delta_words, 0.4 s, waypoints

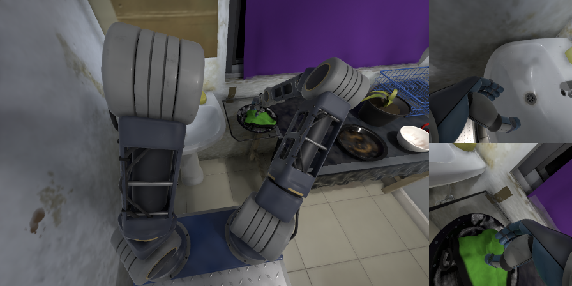R 221 633 679, 0 100 0, -17 0 99, 34, tips 12 16 105, 18 63 105, 3 62 105, -10 61 103. L -201 529 489, 26 70 66, 74 -58 33, 57, tips 12 -5 104, 18 -74 105, 3 -74 105, -10 -74 102. Camera 1462, 0 81 59, 100 0 0

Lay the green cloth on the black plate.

R right 34 up 69 near 27 tipaway 0 open 26t500488500i500511500m500512500r500514500 L right 0 open 1t500500500i500500500m500500500r500500500
